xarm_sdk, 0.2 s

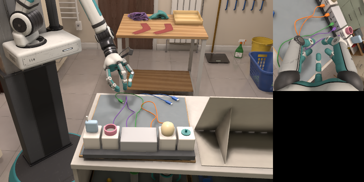R 536 183 983, 71 -19 -68, -43 -88 -21, 41, tips 0 -29 147, 27 -9 146, 17 23 147, -17 23 147, -27 -9 147. Base. Camera 1299 -414 1560, -64 56 -53, 67 75 0
arm.set_servo_cartesian([535.9, 183.3, 982.9, -162.8, -44.6, -38.6])
arm.set_gripper_position(222)
arm.move_thumb(0.0, -28.8, 146.7)
arm.move_index(26.9, -8.9, 146.5)
arm.move_middle(16.9, 23.3, 147.0)
arm.move_ring(-16.7, 23.1, 146.7)
arm.move_little(-27.2, -8.7, 146.5)
base.move(0.0, 0.0, 0.0)

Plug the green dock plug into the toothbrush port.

arm.set_servo_cartesian([495.9, 200.4, 967.5, -164.7, -40.2, -29.8])
arm.set_gripper_position(225)
arm.move_thumb(0.0, -29.1, 146.7)
arm.move_index(27.4, -9.3, 146.4)
arm.move_middle(17.4, 23.8, 147.0)
arm.move_ring(-16.7, 23.4, 146.8)
arm.move_little(-27.2, -8.9, 146.5)
base.move(-0.1, 0.0, 0.0)
